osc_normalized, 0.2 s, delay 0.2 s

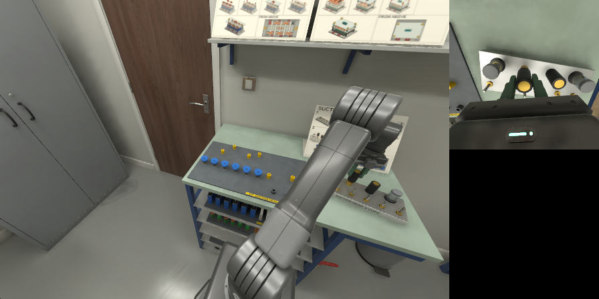R 603 -339 978, 0 0 -100, 4 -100 0, 33. Base. Camera -87 29 1533, 73 28 -63, 36 -93 0

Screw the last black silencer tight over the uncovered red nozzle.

[-0.004, 0.003, -0.004, 0.000, 0.000, 0.000, 0.58, 0.000, 0.000, 0.000]
